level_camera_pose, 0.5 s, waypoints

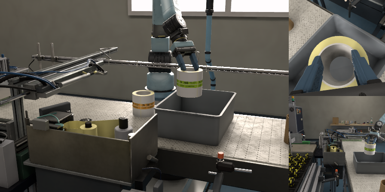R 192 303 1456, 26 75 -60, -91 -1 -41, 54. Camera 580, 0 28 96, 100 1 0
R548576614526575440409499459054

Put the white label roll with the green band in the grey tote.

R562589627533576444414499449066
